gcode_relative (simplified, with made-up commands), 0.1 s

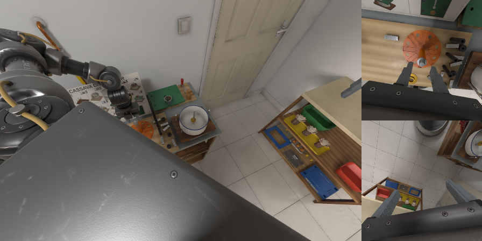R 576 -290 537, 0 0 -100, 0 100 0, 110. L 290 470 175, 0 0 -100, 74 -67 0, 42. Base. Head 32 59. Camera 107 36 814, 43 27 -86, 53 -85 0

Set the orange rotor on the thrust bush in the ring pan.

T2 G91 G1 X0.0 Y-0.8 Z-1.8
